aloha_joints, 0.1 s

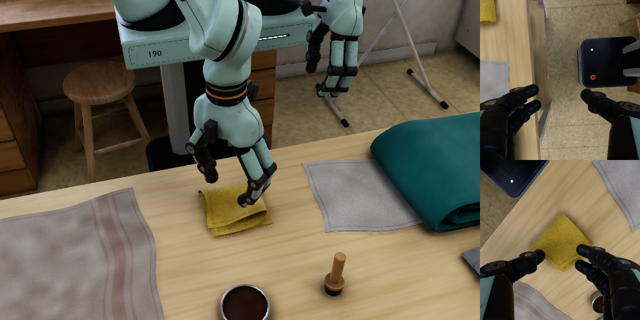R joints -17 53 -10 70 -34 72 -43, 708 -120 68, 0 0 -100, 76 65 0, 53, tips 0 -37 176, 15 38 178, -15 39 178. L joints 34 35 57 119 -65 64 35, 491 134 103, 0 -19 -98, -100 0 0, 71, tips 0 48 177, 15 -46 178, -15 -46 178. Torso joints 497. Camera 1260 -251 630, -72 19 -67, 27 96 0
[0.598, 0.609, 0.998, 2.085, -1.141, 1.120, 0.611, 0.47, 0.000, 0.048, 0.177, 0.015, -0.046, 0.178, -0.015, -0.046, 0.178, -0.289, 0.928, -0.169, 1.228, -0.586, 1.258, -0.757, 0.35, 0.000, -0.037, 0.176, 0.015, 0.038, 0.178, -0.015, 0.039, 0.178, 0.497]

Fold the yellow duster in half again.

[0.597, 0.609, 0.998, 2.084, -1.142, 1.121, 0.611, 0.47, 0.000, 0.048, 0.177, 0.015, -0.047, 0.178, -0.015, -0.046, 0.178, -0.277, 0.929, -0.156, 1.261, -0.589, 1.217, -0.786, 0.38, 0.000, -0.041, 0.177, 0.015, 0.039, 0.178, -0.015, 0.039, 0.178, 0.497]
